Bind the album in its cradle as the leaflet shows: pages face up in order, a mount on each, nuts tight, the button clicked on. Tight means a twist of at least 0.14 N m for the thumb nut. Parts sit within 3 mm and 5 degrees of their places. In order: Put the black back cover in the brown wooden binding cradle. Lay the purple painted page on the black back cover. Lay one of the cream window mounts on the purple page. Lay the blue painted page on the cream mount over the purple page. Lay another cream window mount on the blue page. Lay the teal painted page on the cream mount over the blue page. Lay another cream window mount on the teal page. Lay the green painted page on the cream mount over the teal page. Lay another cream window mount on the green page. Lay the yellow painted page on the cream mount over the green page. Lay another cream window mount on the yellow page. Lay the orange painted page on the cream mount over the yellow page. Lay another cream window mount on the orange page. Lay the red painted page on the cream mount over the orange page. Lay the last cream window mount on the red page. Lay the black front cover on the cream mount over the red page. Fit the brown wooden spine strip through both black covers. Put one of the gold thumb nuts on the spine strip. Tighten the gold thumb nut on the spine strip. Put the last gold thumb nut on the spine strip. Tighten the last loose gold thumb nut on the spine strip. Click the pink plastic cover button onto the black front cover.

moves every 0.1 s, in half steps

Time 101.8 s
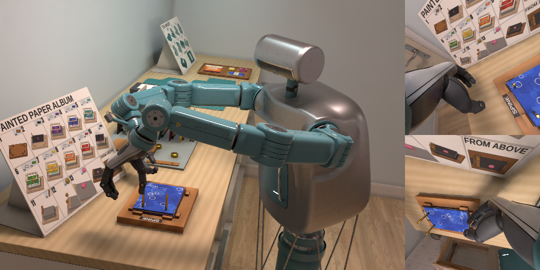C521 R474657597561512422497599513014t515532624i521561625m504561625e488628690 L464648534520598500598480502050t515486624i521421625m504421625e548609533

R504474540501498513500m500501500
R504460564502498521500
R507454581503498527500e505456589
R507450591505498528500
R507450591505496528500i500501500
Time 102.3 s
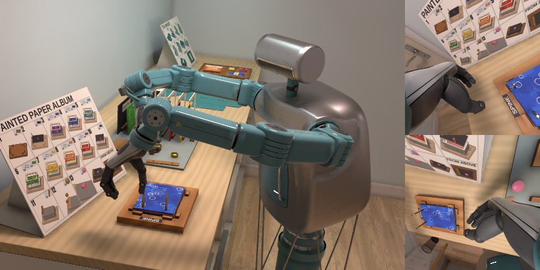C521 R475647614558525423478596515015t515532624i521561625m504562625e489619710 L464648534520598500598480501050t515486624i521421625m504421625e548609534

R507454591505496528500
R510456590503496527500
R513458592504496525500
R513464595504496525500e540482582
R516470595503496524500
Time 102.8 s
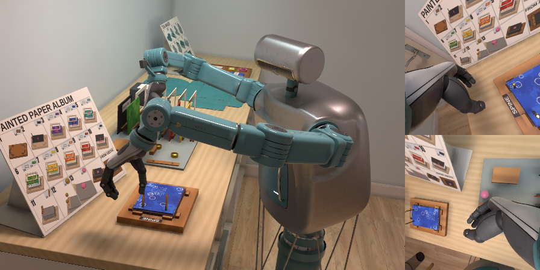C521 R477636639551542425454587518015t515532624i521562625m504562625e497613733 L464648534520598500598480501050t515486624i521421625m504421625e548609533

R519474594504498522500
R521478595504498522500
R521482598503496520500
R518488599503496520500
R519488597503498520500
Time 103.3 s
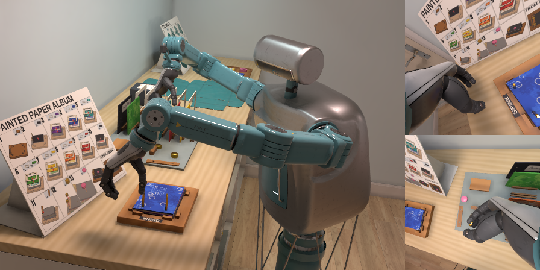C521 R482631668542555427435574519015t515532624i521562625m504562625e512616753 L464648534520598501598480501050t515486624i521421625m504421625e548610533

R521488598503498520500
R519488597503496520500
R521488598503496520500
R523490599503498520500
R523488599503498520500
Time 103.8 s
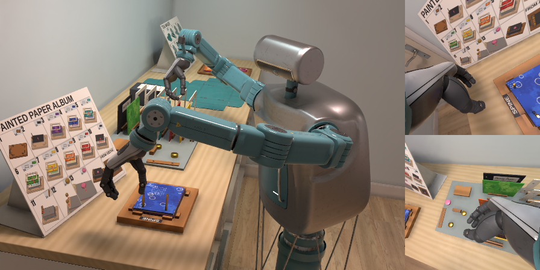C521 R488628695531563429422560519015t515532624i521562625m504562625e532623767 L464648534520598501598480501050t515486624i521421625m504421625e548610533

R523488599503498520500
R521490598503498520500
R520490600505498521500e562536517
R521492598505498521500
R522498597503498520500e554540507 Le500502500
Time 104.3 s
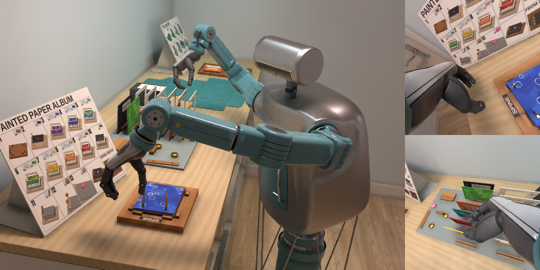C521 R493626722519570432412543520015t515532624i521562625m504562625e550632773 L464648534520598500598480501050t515486624i521421625m504421625e548610533

R522504597502496521500
R521508598503496524500
R521514598504498522500
R521518595505498523500e558528494
R523524595504498525500e565522492
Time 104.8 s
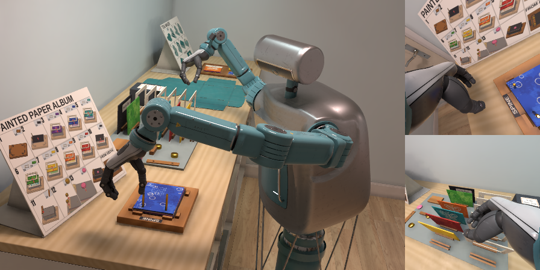C521 R498630748505575434404523518015t515532624i521562625m504562625e566642773 L464648534520598500598480502050t515486624i521421625m504421625e548610533

R525528596504498525500
R523530595504498525500t501503500i500498500m500499500
R521532591504498525500t500501500i500499500
R517536573503498520500t500503500i500498500
R513542551504498512500t500499500i500501500m500501500
